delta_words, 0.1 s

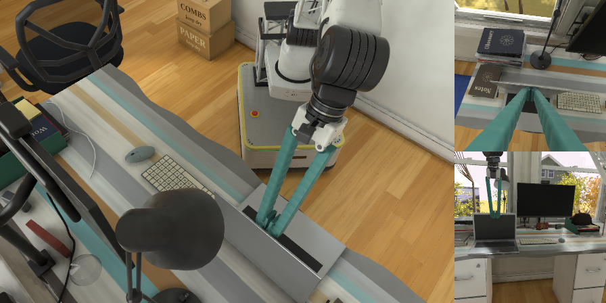R 103 757 351, -23 94 -25, -73 0 68, 0. Camera 976, 0 81 59, 100 0 0

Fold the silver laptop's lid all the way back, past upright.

R left 19 down 2 near 21 tipaway 0 open 1
